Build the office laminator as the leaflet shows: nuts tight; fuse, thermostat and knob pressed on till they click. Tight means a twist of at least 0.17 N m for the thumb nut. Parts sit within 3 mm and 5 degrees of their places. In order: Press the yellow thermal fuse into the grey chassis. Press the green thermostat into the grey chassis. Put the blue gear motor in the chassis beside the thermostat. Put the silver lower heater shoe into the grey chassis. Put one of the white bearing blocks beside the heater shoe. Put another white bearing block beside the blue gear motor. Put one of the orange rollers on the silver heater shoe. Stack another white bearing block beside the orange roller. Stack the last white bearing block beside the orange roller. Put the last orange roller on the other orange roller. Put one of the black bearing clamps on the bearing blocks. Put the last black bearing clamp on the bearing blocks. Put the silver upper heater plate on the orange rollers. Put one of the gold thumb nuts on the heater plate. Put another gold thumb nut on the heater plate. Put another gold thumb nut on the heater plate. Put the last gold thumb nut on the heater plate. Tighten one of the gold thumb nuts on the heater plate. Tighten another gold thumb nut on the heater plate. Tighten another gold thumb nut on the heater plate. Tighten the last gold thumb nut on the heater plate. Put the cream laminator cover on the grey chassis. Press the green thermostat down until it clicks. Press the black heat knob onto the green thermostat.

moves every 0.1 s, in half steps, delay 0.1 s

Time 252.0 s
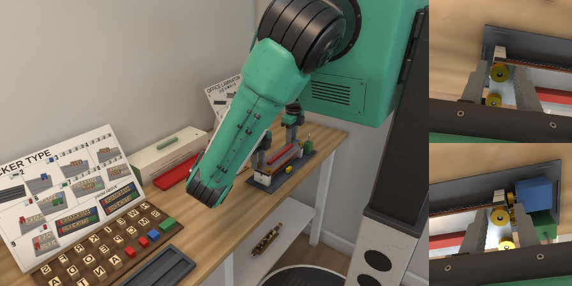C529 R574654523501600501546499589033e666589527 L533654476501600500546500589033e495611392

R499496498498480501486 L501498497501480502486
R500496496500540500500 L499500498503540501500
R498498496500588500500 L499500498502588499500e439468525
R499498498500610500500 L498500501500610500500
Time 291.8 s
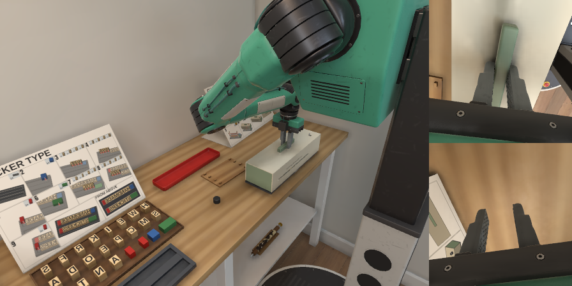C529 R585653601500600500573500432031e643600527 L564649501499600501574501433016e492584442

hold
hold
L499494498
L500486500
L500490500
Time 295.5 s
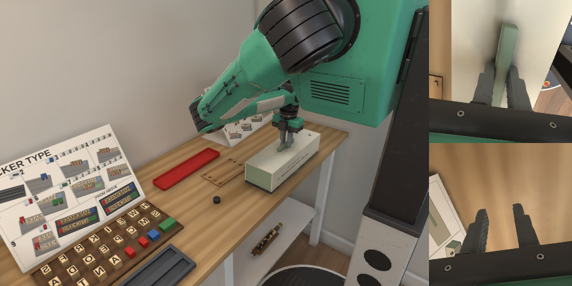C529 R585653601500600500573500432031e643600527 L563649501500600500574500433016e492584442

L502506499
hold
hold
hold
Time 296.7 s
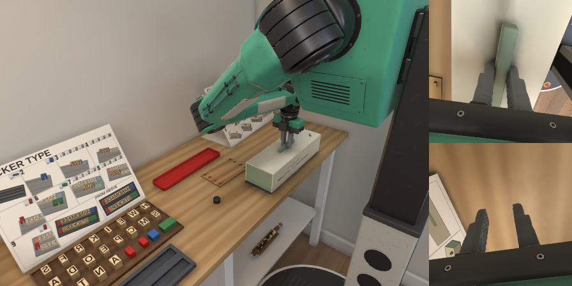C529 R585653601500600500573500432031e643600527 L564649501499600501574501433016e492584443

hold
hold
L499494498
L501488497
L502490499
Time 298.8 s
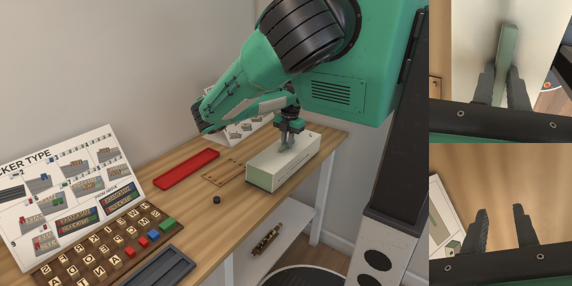C529 R585653601500600500573500432031e642600527 L564649501499600501574501433016e493584442

hold
L502496499
L502490499
L502492499
L501498497
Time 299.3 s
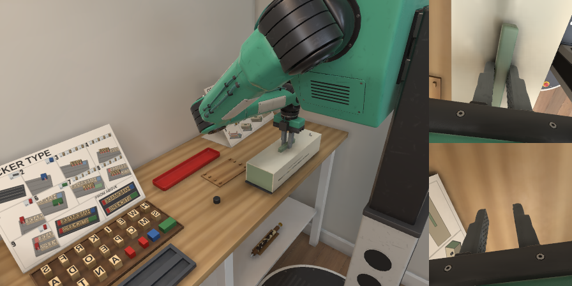C529 R585653601500600500573500432031e643600527 L564648501500600500574500433016e493584443

L500504496
L500506496
hold
hold
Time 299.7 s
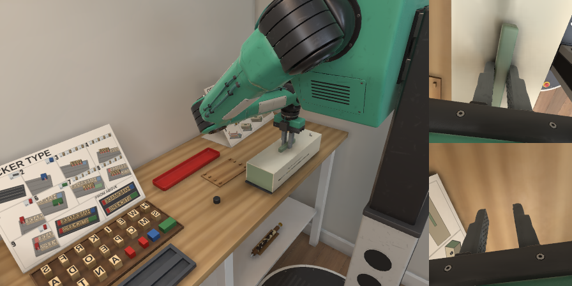C529 R585653601500600500573500432031e643600527 L564649501499600500574501433016e493584443

hold
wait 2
Re477514489
Re454530473
Re440536467
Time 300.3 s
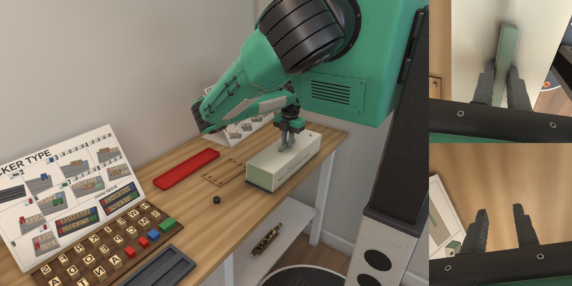C529 R585653601500600500573500432031e638603524 L564649501499600500574501433016e493584443

R499498498e436532468
Re435526471
Re433522472
Re451514481
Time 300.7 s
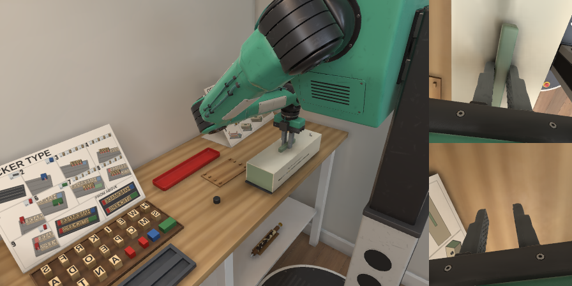C529 R585653601499600500573501432031e625609517 L564649501499600500574500433016e493584443

hold
hold
hold
hold
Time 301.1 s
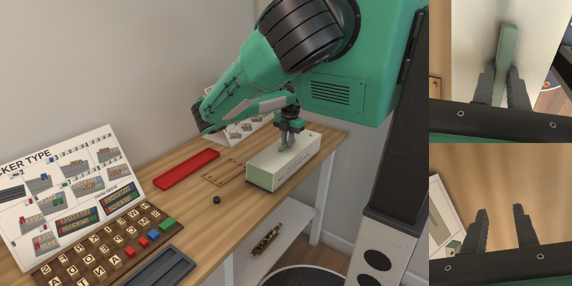C529 R585653601500600500573500432031e623610516 L564649501499600500574501433016e493584443

R510496471500480500515
R522492443500460500500
R531488425500446500500
R534486417500438500500
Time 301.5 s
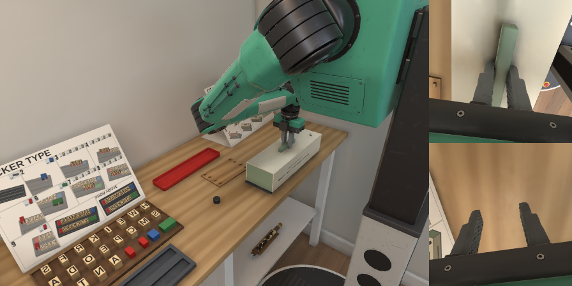C529 R589652592500600501588500452046e632612510 L564649501499600500574500433016e493584443

R536492412500432500500
R537496409500432500500
R537494411500432500500
R537492409500432500500
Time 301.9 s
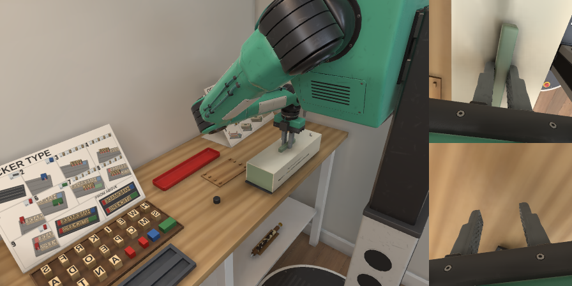C529 R598650571500600501600500506046e652611499 L564649501499600500574501433016e493584443

R539494410497432499500
R541496410497432499500
R541496410500432500500
R539494410500436500500
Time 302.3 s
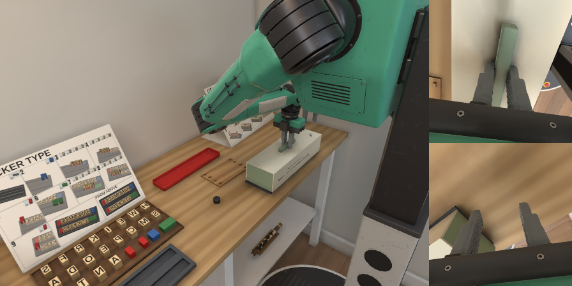C529 R606649555500600501587500548046e672603489 L564649501499600500574501433016e493584443

R534492426498446501500
R525492446498458501500
R514496469500476500500
hold
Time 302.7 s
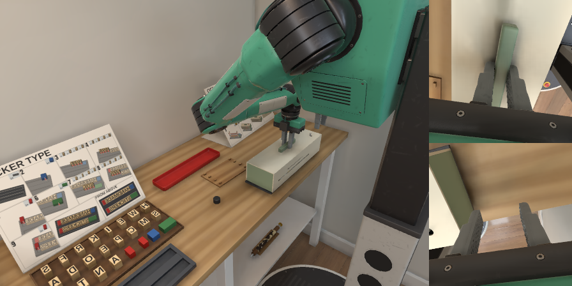C529 R611648543499600501568500573046e685595485 L564649501499600500574501433016e493584443

hold
R499498498
hold
L499496498
L499488498e495492504
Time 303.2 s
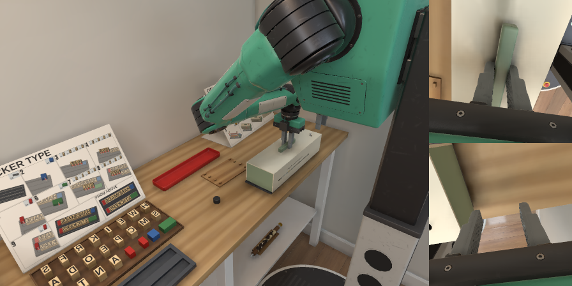C529 R611648543499600501568500573046e685595485 L564649501499600500574501433016e493584443

L496488500499498498500e494490505
L492492502
L494496501
hold
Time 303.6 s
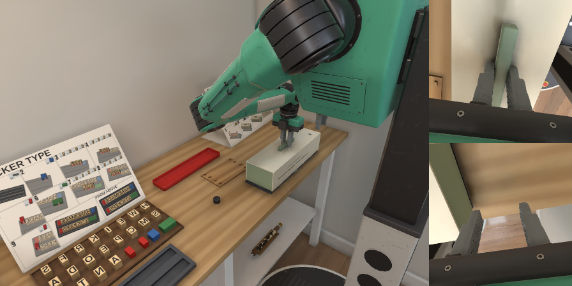C529 R611648543499600501568500573046e685594485 L563648502500600499575499434016e491583443

hold
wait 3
L499498498
hold
hold
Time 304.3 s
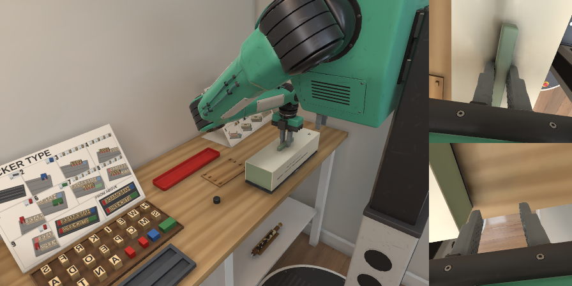C529 R611648543499600501568500573046e685594485 L563648502500600500575499434016e492583443

hold
L500498496
L500500496
L501502497
L501506497
L501508497
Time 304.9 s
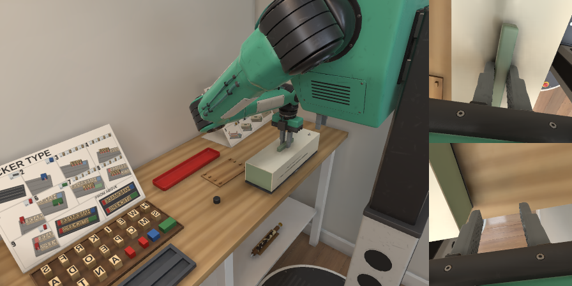C529 R611648543499600501568500573046e685594485 L563649502501600500575499434016e492583443

L501510497
L501512497
hold
hold
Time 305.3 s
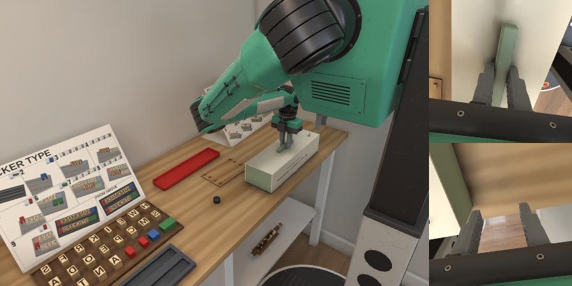C529 R611648543499600501568500573046e685594485 L563650502500600500575500434016e492584443

hold
L499496498
hold
hold
hold
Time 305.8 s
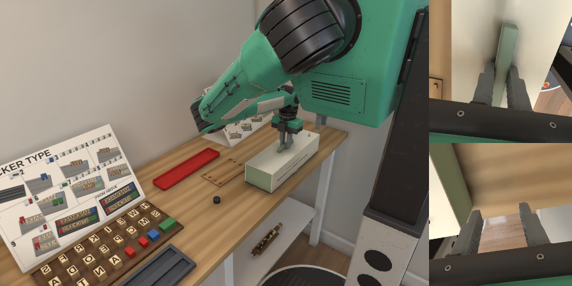C529 R611649543499600501568500573046e685595485 L563650502500600500575499434016e492584443

L501498497500500500515
hold
hold
hold
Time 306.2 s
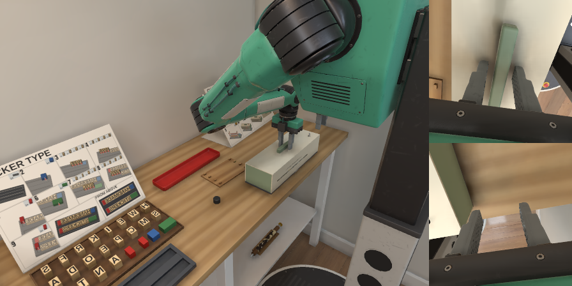C529 R611648543499600501568500573046e685594485 L563650502500600499575499434031e492584443

R500498496500498500484
R492488488 L498482496
R481476478 L495462494500500500519
R465470464 L478456477
R453468452499498498500 L459468455
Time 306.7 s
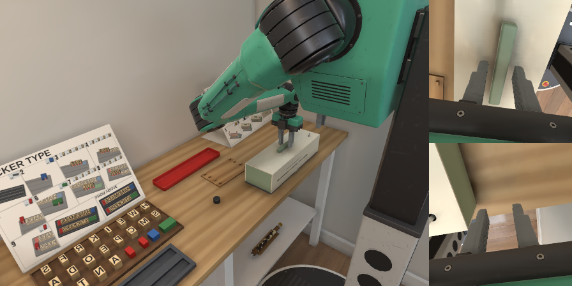C529 R607645539499600501568500574030e683595485 L561644500500600499575499434050e489582442

R445470444 L438484434
R444476443 L428496424
R454482451 L424504419
R466486461498498501500 L424506419e425488423
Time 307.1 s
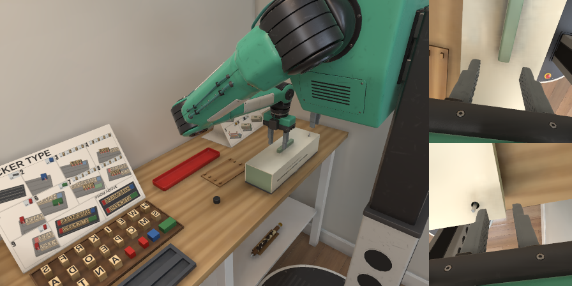C529 R597640529500600500567499574030e677600485 L549642488501600500575499434050e474582428

R483492477 L424506419e429482421
L423506422
L422506420
L419506414
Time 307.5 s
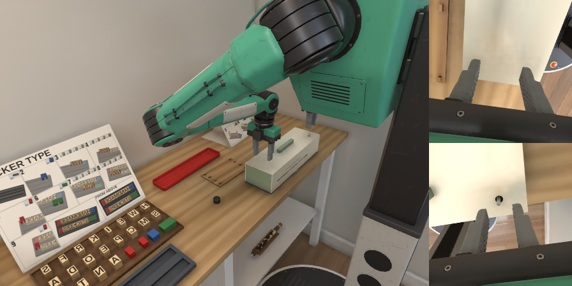C529 R594639525500600500566500575030e676601485 L532644471501600500575499434050e459578410

R500498496 L421504414
L426504415
L429504416e456460399
L428506415
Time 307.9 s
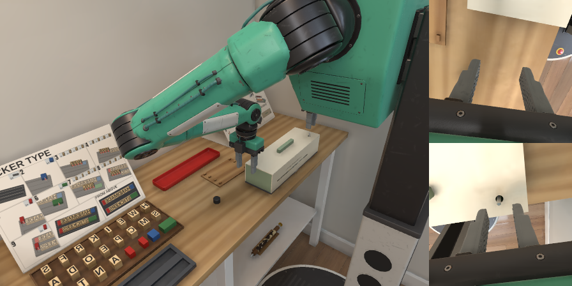C529 R594639525500600500566500575030e676601485 L516645453501600500575499434050e449571387

L425504412
L421504409
L420504412
L420504416
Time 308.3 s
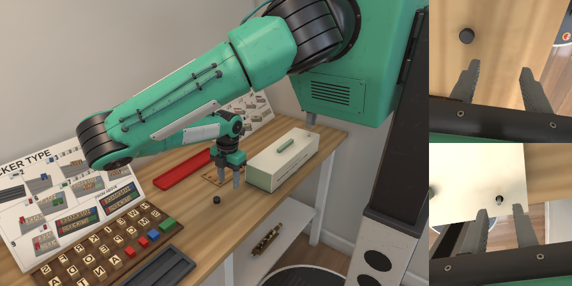C529 R594639525500600500566500575030e676601485 L500646434501600500575499434050e445561362

L424500419500502500500e500438398
L426498420e506438406
L426500420e514442405
L425502416e522444407
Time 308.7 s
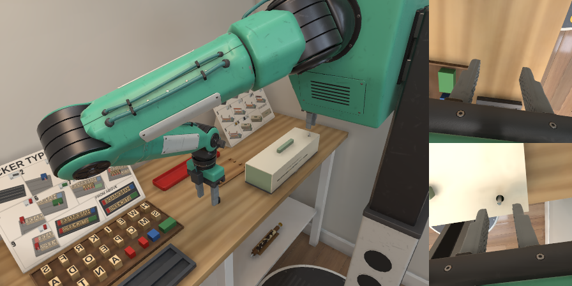C529 R594639525500600500566500575030e676601485 L481646415501600500574499433050e446548340

L425504416e527448416
L425504418e529452426
L426504420e530454433
L425504421
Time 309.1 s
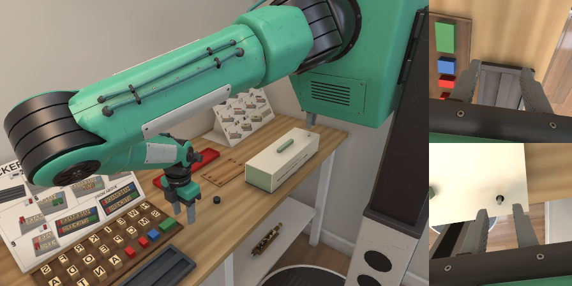C529 R594639525500600500566500575030e676601485 L467647399501600500574499433050e452537324

L436500431
L451496444
L472496469
L489498487
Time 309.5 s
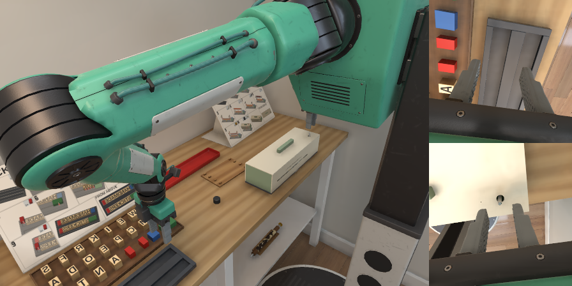C529 R594639525500600500566500575030e676601485 L454648385501600500574499433050e457531316

hold
hold
hold
hold
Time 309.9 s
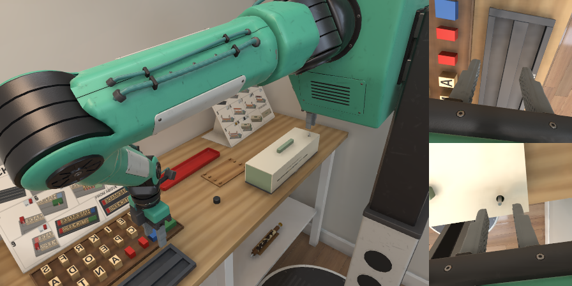C529 R594639525500600500566500575030e676601485 L453648385501600500574499433050e457531315

L504498500
R503500501 L505498502
hold
hold
hold
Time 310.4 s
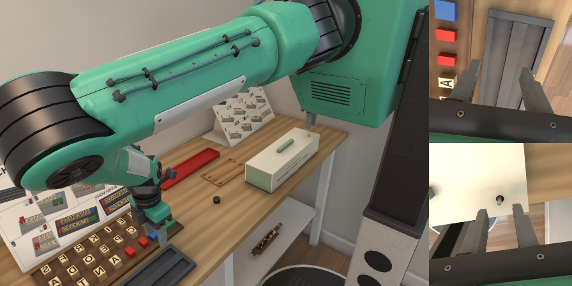C529 R594639525500600500566500575030e676601485 L454648385501600499574499433050e457531316

R503522496
R502544495
R500548496
R500540496
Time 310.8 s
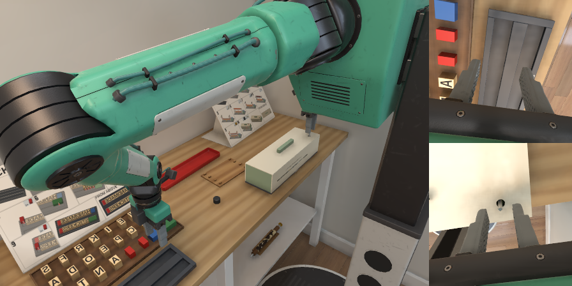C529 R594646524500600500566500575030e676601483 L454648385501600500574499433050e457531316

R501524497 L503498501
hold
hold
R502498499501500502470
hold
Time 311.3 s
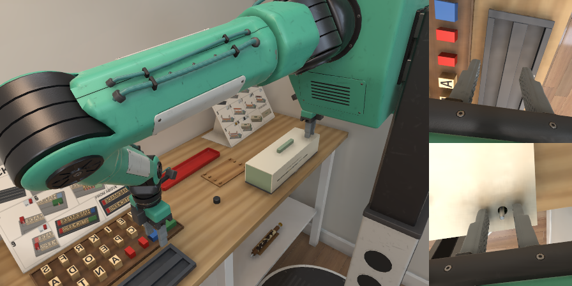C529 R593649524500600500566500575020e676602482 L454648385501600499574499433050e457531316

hold
hold
hold
R503498501500500500500
R503496501
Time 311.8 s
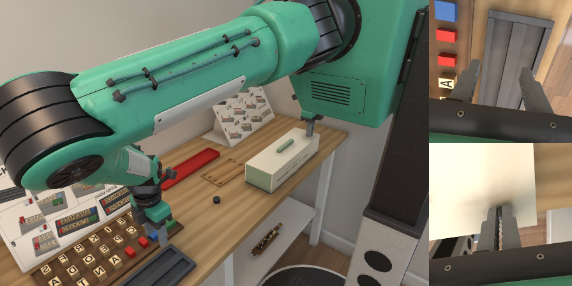C529 R593649524500600500566500575005e676601482 L454648385501600499574499433050e457532316

R504492500
R504492500
R502498499
R502506499
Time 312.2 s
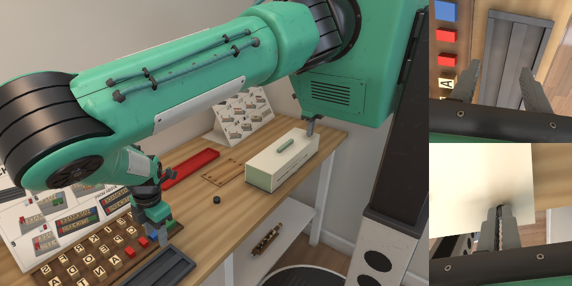C529 R594648524500600500566500575005e676601482 L454648385501600500574499433050e457531316

R502508499
R502506499
R502506499
hold
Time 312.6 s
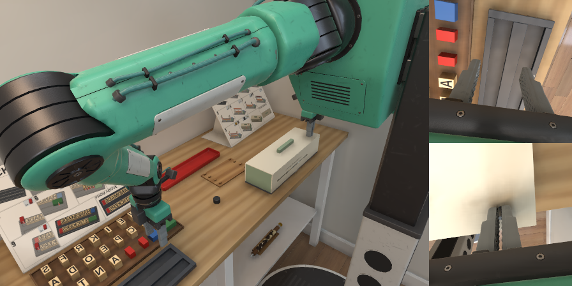C529 R594649524500600500566500575005e676601482 L454648385501600500574499433050e457531316

R502506499
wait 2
R502504499
R502502499500500500521
hold
